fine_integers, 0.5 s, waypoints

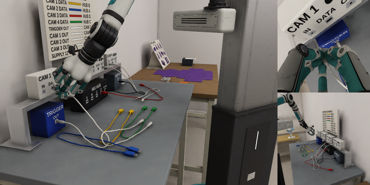R 93 717 168, 40 50 -77, -55 -54 -64, 13, tips 0 -14 142, 11 -4 141, 11 10 143, -11 10 143, -10 -4 141. Base. Camera -721 847 401, 85 -45 -29, -47 -88 0
9316,71735,16813,-22839,9204,-2502,1276,0,-1366,14244,1054,-400,14072,1065,957,14315,-1123,1018,14282,-1026,-390,14098,0,0,0

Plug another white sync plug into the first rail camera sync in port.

10773,73227,16991,-22769,9216,-2405,0,0,-1225,14176,918,-314,13964,373,548,13888,-458,644,13922,-814,-301,13959,6,6,0
